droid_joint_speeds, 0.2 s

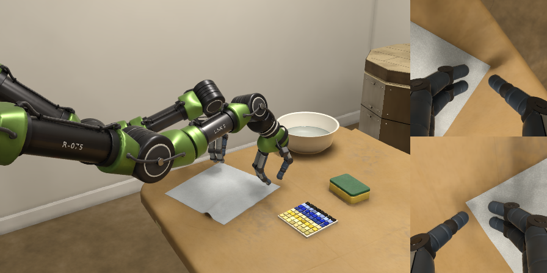R joints -18 52 43 -19 -59 -150, 782 -21 36, 0 -1 -100, -99 13 0, 25, tips 0 -22 145, 12 21 146, -12 21 147. L joints -9 36 71 -31 -82 -130, 719 175 37, 1 0 -100, 73 68 1, 25, tips 0 21 146, 12 -21 146, -12 -20 146. Torso joints 472. Camera 178 -860 656, 39 82 -43, 89 -46 -7

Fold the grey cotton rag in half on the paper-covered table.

[0.00, -0.07, 0.02, -0.03, 0.07, 0.08, 0.80, 0.000, 0.000, 0.000, 0.000, 0.000, 0.000, 0.000, 0.000, 0.000, -0.01, -0.04, -0.04, -0.01, 0.06, 0.05, 0.80, 0.000, 0.000, 0.000, 0.000, 0.000, 0.000, 0.000, 0.000, 0.000, 0.000]
